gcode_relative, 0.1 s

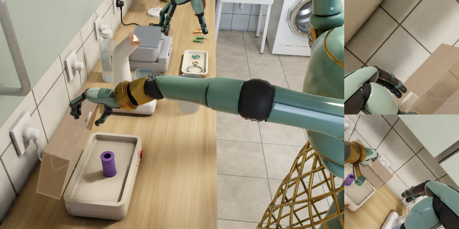R 445 -92 1241, 0 0 -100, 100 0 0, 81, tips 13 -10 103, 18 89 104, 3 90 105. L 653 68 1077, 47 -1 -88, -88 0 -47, 35, tips 13 -15 104, 17 -63 105, 4 -63 105. Camera 407 634 1550, 7 -78 -62, -99 -10 2

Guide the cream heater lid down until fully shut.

T2 G91 G1 X-1.3 Y0.6 Z-1.0 A0.0 B0.0 C0.0 S35.3
